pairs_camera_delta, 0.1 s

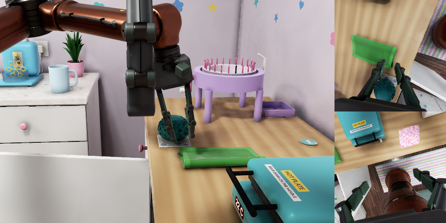R -32 -19 401, -1 95 30, 9 30 -95, 138. L 35 47 860, 19 93 32, -98 21 -5, 34. Camera 1145, 1 -95 -30

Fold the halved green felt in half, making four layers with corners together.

R: position x=+0 y=+0 z=+0 | L: position x=+1 y=+8 z=+3
